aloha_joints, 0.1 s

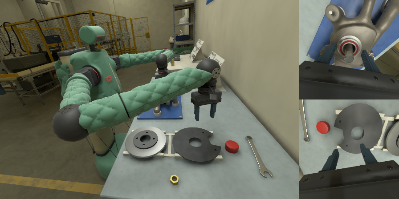R joints 92 59 -83 94 -90 98 -75, 820 -438 163, 1 -1 -100, -94 -34 0, 60. L joints 90 28 -84 121 93 -95 29, 587 -35 133, 0 0 -100, -90 -45 0, 72. Torso joints 547. Base. Camera 729 -973 535, -24 86 -45, 97 21 -12
[1.568, 0.491, -1.463, 2.112, 1.616, -1.664, 0.513, 0.65, 1.597, 1.028, -1.450, 1.637, -1.568, 1.705, -1.309, 0.54, 0.547, 0.000, 0.000, 0.000]

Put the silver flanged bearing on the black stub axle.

[1.602, 0.487, -1.427, 2.104, 1.668, -1.693, 0.515, 0.65, 1.591, 1.044, -1.447, 1.621, -1.564, 1.704, -1.332, 0.54, 0.547, 0.000, 0.000, 0.000]
